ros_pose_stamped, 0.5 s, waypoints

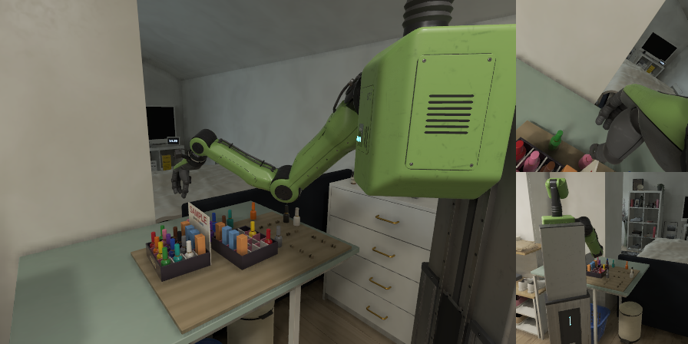R 628 -393 1029, 13 0 -99, 71 -70 9, 31, tips 15 24 124, 23 70 125, 7 70 125, -10 40 66. Base. Camera 254 498 1310, 11 -97 -22, -99 -12 0
pose: {position: {x: 0.6283, y: -0.3929, z: 1.0290}, orientation: {x: 0.920, y: 0.386, z: 0.061, w: 0.025}}
gripper: {position: 0.0310}
thumb: {thumb_x: 0.0149, thumb_y: 0.0238, thumb_z: 0.1242}
index: {index_x: 0.0233, index_y: 0.0695, index_z: 0.1249}
middle: {middle_x: 0.0067, middle_y: 0.0701, middle_z: 0.1249}
ring: {ring_x: -0.0097, ring_y: 0.0402, ring_z: 0.0658}
base: {forward: 0.0000, left: 0.0000, turn_left: 0.000}

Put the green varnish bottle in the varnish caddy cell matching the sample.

pose: {position: {x: 0.6944, y: -0.3740, z: 0.9644}, orientation: {x: 0.874, y: 0.485, z: 0.022, w: 0.007}}
gripper: {position: 0.0312}
thumb: {thumb_x: 0.0150, thumb_y: 0.0236, thumb_z: 0.1242}
ring: {ring_x: -0.0098, ring_y: 0.0400, ring_z: 0.0655}
